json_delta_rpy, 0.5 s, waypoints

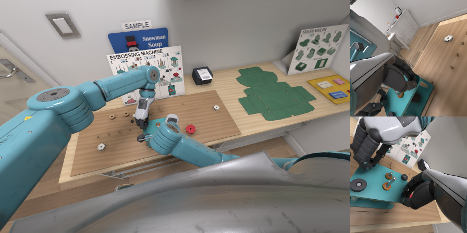R 343 -58 135, 5 -2 -100, 90 -44 5, 18, tips 15 30 124, 24 63 125, 7 63 125. L 413 54 135, -4 2 -100, 90 -44 -5, 18, tips 15 -30 124, 24 -63 125, 7 -63 125. Base. Camera 112 -16 624, 52 -13 -85, -24 -97 0

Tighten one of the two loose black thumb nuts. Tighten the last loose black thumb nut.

{"right": {"position": {"x": 0.0, "y": -0.1, "z": 0.0}, "rotation": {"roll": 0.1, "pitch": 0.0, "yaw": 0.0}, "grip": 0.03, "thumb": {"thumb_x": 0.9, "thumb_y": 12.5, "thumb_z": -3.5}, "index": {"index_x": -1.3, "index_y": -5.1, "index_z": -1.2}, "middle": {"middle_x": -0.2, "middle_y": -4.9, "middle_z": -2.1}}, "left": {"position": {"x": -1.1, "y": -0.3, "z": -0.6}, "rotation": {"roll": 0.2, "pitch": 0.0, "yaw": -0.1}, "grip": 0.04, "thumb": {"thumb_x": -2.1, "thumb_y": -7.2, "thumb_z": -2.1}, "index": {"index_x": -0.9, "index_y": 2.1, "index_z": -1.0}, "middle": {"middle_x": 0.2, "middle_y": 3.3, "middle_z": -1.5}}}
